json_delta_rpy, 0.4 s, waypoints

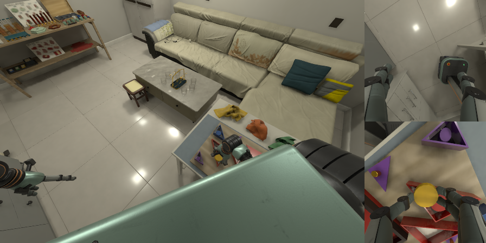R 271 -329 855, 3 0 -100, 100 -1 3, 41, tips 0 -29 145, 12 29 147, -12 29 146. L 382 495 1027, 0 -1 -100, 0 -100 1, 126, tips 0 75 145, 12 -74 147, -12 -74 147. Base. Head -20 56. Camera 121 -17 1635, 52 -20 -83, -34 -94 1

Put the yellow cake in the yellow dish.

{"right": {"position": {"x": -1.6, "y": -3.4, "z": -0.9}, "rotation": {"roll": 0.2, "pitch": -0.1, "yaw": 0.0}, "grip": 0.21, "thumb": {"thumb_x": 0.0, "thumb_y": 10.9, "thumb_z": -2.8}, "index": {"index_x": 0.0, "index_y": -8.3, "index_z": -1.9}, "middle": {"middle_x": 0.0, "middle_y": -8.7, "middle_z": -1.9}}, "left": {"position": {"x": -1.3, "y": -4.3, "z": 2.6}, "rotation": {"roll": 0.3, "pitch": -0.1, "yaw": 0.0}}, "base": {"forward": -33.0, "left": -56.0, "turn_left": -7.4}}
